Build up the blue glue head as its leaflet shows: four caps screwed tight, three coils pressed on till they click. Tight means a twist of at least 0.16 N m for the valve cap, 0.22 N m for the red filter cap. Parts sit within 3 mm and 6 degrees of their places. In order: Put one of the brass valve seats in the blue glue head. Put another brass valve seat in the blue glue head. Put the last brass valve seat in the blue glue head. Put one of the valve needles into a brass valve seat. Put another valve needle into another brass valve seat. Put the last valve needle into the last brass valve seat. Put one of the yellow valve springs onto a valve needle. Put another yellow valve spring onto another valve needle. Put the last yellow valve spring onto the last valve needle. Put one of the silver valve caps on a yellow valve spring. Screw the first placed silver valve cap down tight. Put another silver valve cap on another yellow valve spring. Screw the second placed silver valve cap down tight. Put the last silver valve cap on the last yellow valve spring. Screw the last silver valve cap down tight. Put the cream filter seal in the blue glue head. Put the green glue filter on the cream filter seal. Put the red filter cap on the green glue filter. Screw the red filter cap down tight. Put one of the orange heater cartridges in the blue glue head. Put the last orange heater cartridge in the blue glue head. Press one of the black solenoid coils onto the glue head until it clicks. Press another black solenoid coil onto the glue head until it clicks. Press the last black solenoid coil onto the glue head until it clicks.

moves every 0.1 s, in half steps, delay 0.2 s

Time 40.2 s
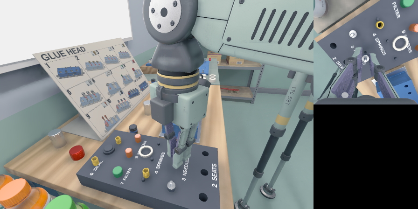C529 R509555303500600500434500575014e586514260

R530462582e485470520
R536484601e481476522
R538492601e479478522
R538494599e477480523
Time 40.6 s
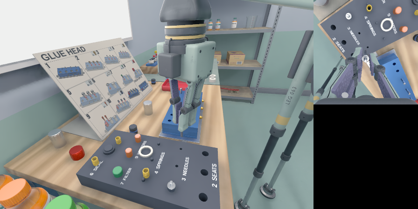C529 R515545318500600499434500575014e583507264

R538494599e474478529
R538496599e472476533
R538496597e458494533
R538498599e447508538
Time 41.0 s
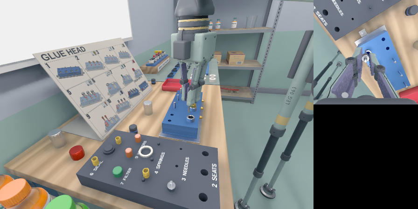C529 R523543340500600499434500575014e578501271

R536500599
R533502589e456494547
R527506576e451514540
R518514553e460522527
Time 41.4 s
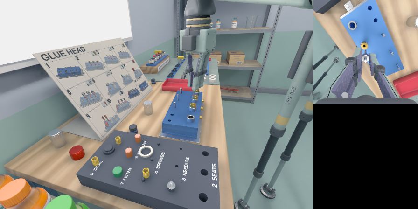C529 R531543361500600499434501575014e567501280

R510518530
R506514515
hold
R500502500
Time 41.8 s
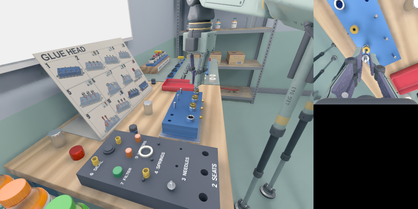C529 R534546369500600500434500575014e561503285

hold
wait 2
R500502500
R500506502
R500508502
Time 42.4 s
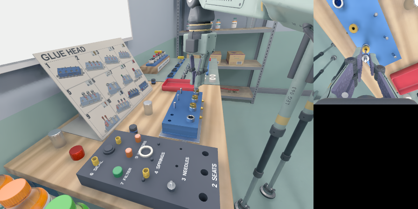C529 R534547369500600500434500575014e561504285

R500510502
R500510500
R500510500
R500510500
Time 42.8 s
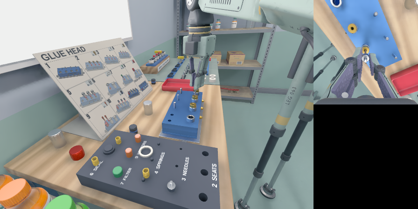C529 R534549369500600500434500575014e561504285

R502512500
R502512500
R500510500
R498510500
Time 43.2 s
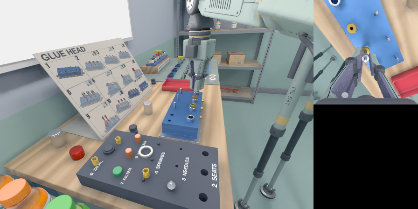C529 R534551369500600500434500575014e561506284

R500510500
R500510502
R500510502
R500510500
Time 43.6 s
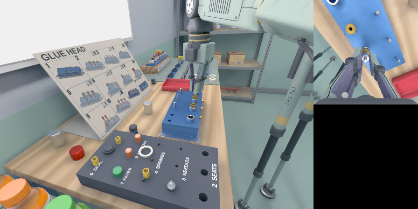C529 R534553370500600500434500575014e560507284

R500508500
R500510500
R500510500
R500508500
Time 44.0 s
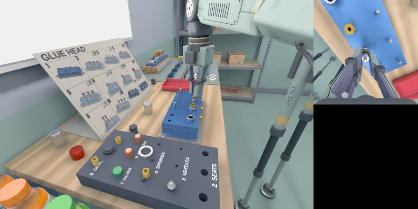C529 R534556370500600500434500575014e560508284

hold
hold
R500502500500500500514
R500502500500500500511
hold
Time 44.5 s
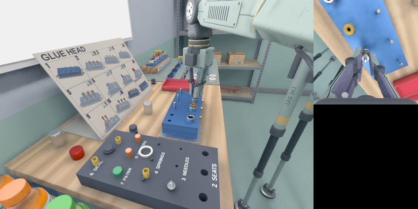C529 R534557370500600500434500575014e560508284

hold
hold
hold
R500488500
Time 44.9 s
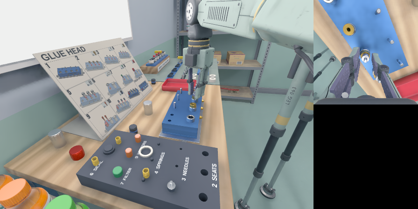C529 R534557370500600500434500575025e560508284

R500466498
R494450485500500500504
R486448464
R475466439e530496467
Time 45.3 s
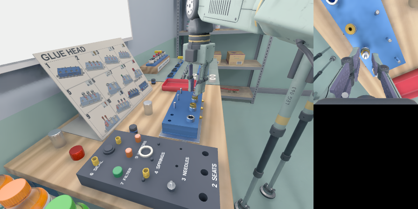C529 R534550368500600500434500576025e561506284

R470490418
R467506407
R464512401
R464514401
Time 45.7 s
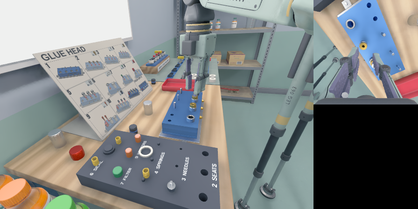C529 R528547352500600500434500575029e568509274

R464514403e541518461
R464514403e550492468
R464512403e546492473
R463510405e533508476
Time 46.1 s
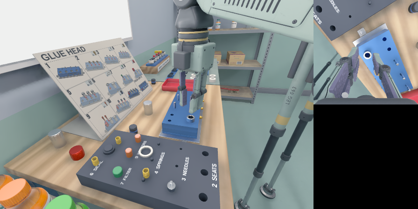C529 R519550330500600501434500575029e578512265

R461512407e523518481
R461514407e520514484
R464516403e526492489
R467514409e521488493
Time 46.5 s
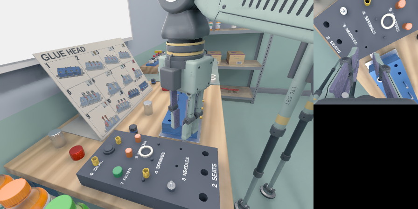C529 R511552309501600501434500576029e584515261

R470516420e511502493
R477522439e507512493
R487524462
R492520481
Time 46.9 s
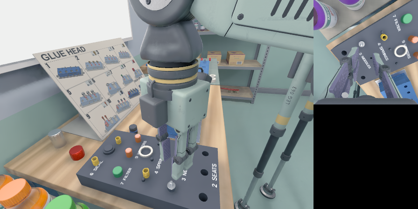C529 R505556291501600501434500576029e587515259

R497510496
hold
hold
hold
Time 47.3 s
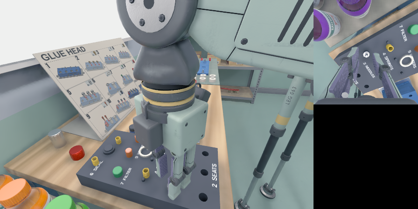C529 R504559289500600500434500575029e587517258

R501516504
R501530506
R501530506
R501522504
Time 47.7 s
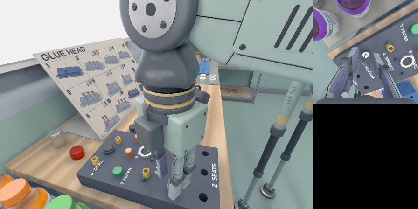C529 R504562290500600500434500575029e587519258

R502514500
R500506498
R500502500
R500502500500500500479
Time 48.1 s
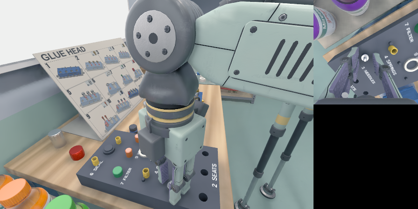C529 R504566290500600500434500575029e587520257

hold
R500500500
hold
hold
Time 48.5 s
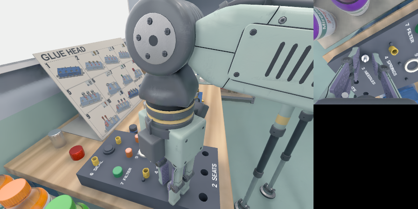C529 R504566290500600500434500575019e587521257

hold
hold
hold
hold
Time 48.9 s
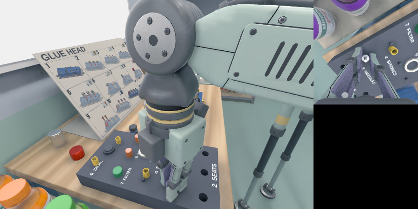C529 R504566290500600500434500575014e587521257

hold
R500476500
R500448500e501470508
R500424500e498458514
R501412506e494454519
R513430538e496460518
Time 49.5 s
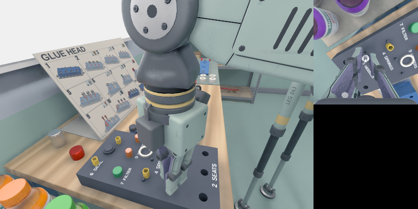C529 R504556290500600500434500575014e587515259

R531458574
R539480593
R538492597
R536498599e488482515
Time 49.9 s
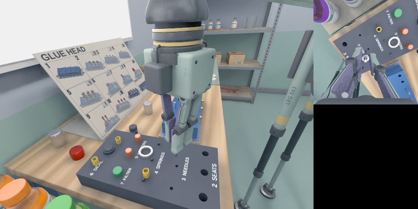C529 R510545304499600499434500575014e586508262

R536498601e483478520
R536496601e477480523
R536496603e472478529
R536494603
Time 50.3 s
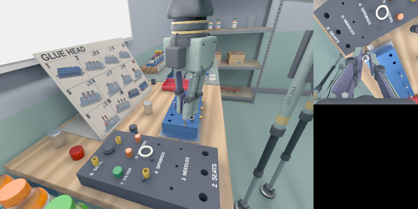C529 R518544326500600499434500575014e582504266

R536494599e460494531
R533498589e452512528
R527506572
R520512551
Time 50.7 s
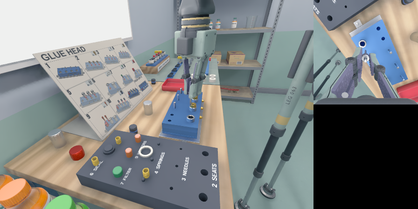C529 R526543347500600499434500575014e574502273

R514516530
R506514513
hold
R500502500
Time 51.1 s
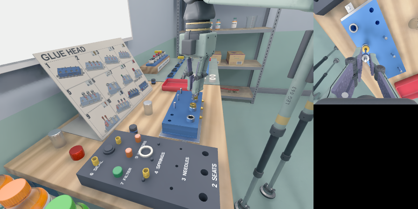C529 R529546355500600500434500575014e570502276

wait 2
R500502500
R502506500
R502510500
R500510498
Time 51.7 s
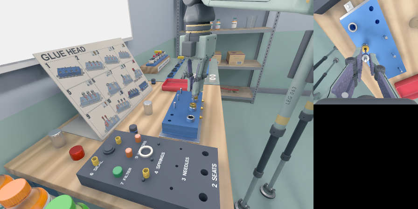C529 R529547355500600500434500575014e570502276

R498512498
R498512500
R500510500
R500510500
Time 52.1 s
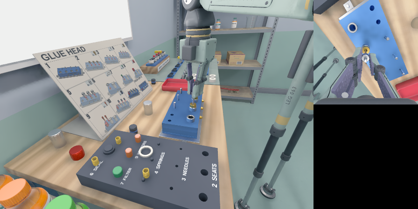C529 R529549355500600500434500575014e570503276

R500510500
R500510500
R500510500
R500512498
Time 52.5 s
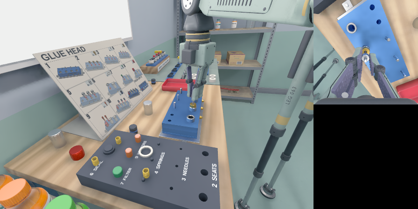C529 R529552355500600500434500576014e570505275

R500512498
R500510500
R500510500
R500510500
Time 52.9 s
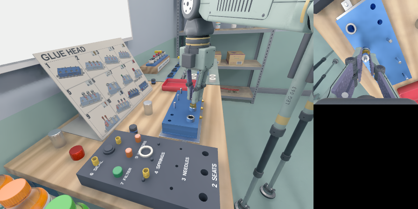C529 R529554354500600500434500575014e570506275

R500510500
R500510500
R500508500
hold
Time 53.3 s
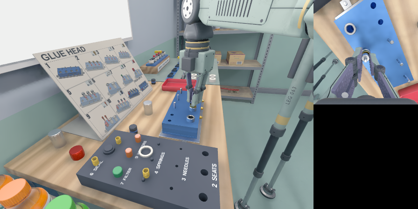C529 R529557354500600500434500576014e569507274

R500502500
hold
hold
R500502500500500500514
R500502500500500500511
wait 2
